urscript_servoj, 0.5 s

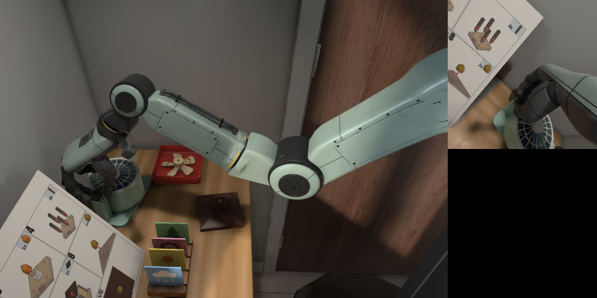R joints 12 36 80 14 -81 -20, 777 -83 865, 0 0 -100, 98 18 0, 27, tips 19 33 149, 31 79 150, 8 79 150, -13 48 79. Torso joints 570. Base. Camera 466 412 1426, 3 -76 -65, -100 -4 0
servoj([0.2120, 0.6279, 1.3986, 0.2363, -1.4210, -0.3513])
rq_move(195)
set_thumb([0.019, 0.033, 0.149])
set_index([0.031, 0.079, 0.150])
set_middle([0.008, 0.079, 0.150])
set_ring([-0.013, 0.048, 0.079])
set_torso([0.570])
set_base([0.000, 0.000, 0.0000])

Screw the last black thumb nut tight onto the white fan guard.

servoj([0.2914, 0.7893, 1.0914, 0.5647, -1.5397, -0.9934])
set_thumb([0.020, 0.033, 0.149])
set_middle([0.008, 0.078, 0.150])
set_ring([-0.013, 0.048, 0.080])
